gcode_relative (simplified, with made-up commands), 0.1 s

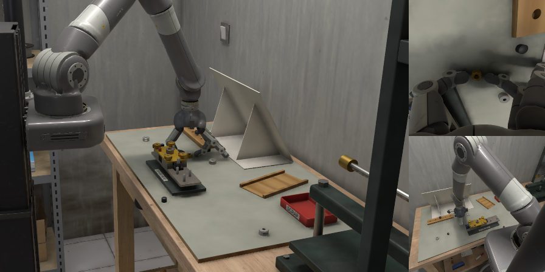R 485 275 18, 1 0 -100, 99 -11 1, 31, tips 0 -28 158, 30 123 158, 0 26 160, -30 124 157. Base. Camera 54 -1498 707, 25 91 -32, 97 -25 3

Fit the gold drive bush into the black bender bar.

G91 G1 X0.2 Y0.0 Z-0.9 A0.0 B0.0 C0.0 S31.1
